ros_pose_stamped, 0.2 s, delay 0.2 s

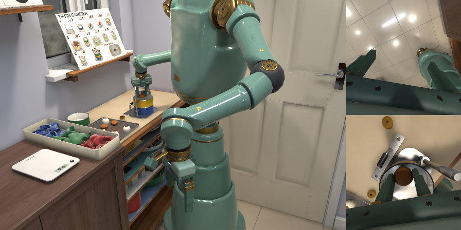R 158 -473 897, -3 -21 -98, -100 10 1, 38. L 383 524 959, 0 0 -100, 0 -100 0, 110. Base. Camera 660 1142 1489, -36 -84 -40, -91 41 -3
right_pose: {position: {x: 0.1579, y: -0.4726, z: 0.8970}, orientation: {x: 0.669, y: -0.736, z: 0.068, w: 0.080}}
right_gripper: {position: 0.0376}
left_pose: {position: {x: 0.3829, y: 0.5238, z: 0.9587}, orientation: {x: 1.000, y: 0.000, z: 0.000, w: 0.000}}
left_gripper: {position: 0.1100}
base: {forward: 0.0000, left: 0.0000, turn_left: 0.000}

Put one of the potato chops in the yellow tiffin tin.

right_pose: {position: {x: 0.1580, y: -0.4730, z: 0.8688}, orientation: {x: 0.669, y: -0.736, z: 0.069, w: 0.079}}
right_gripper: {position: 0.0344}
left_pose: {position: {x: 0.3828, y: 0.5238, z: 0.9587}, orientation: {x: 1.000, y: 0.001, z: 0.000, w: 0.000}}
